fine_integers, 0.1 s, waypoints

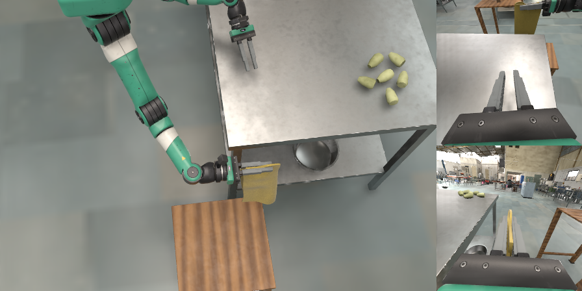R 427 -541 889, 100 0 -5, 0 -100 0, 7. L 429 -158 879, 18 -83 -53, -98 -21 0, 18. Base. Camera 196 -1057 2316, 5 39 -92, 99 -12 1
42698,-54141,88933,22783,-6,21627,706,42916,-15838,87872,18034,-14544,9994,1802,0,0,0

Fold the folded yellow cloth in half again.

42691,-54155,89031,22775,12,21616,704,42904,-15921,87908,18110,-14407,9926,1803,-28,-49,-1
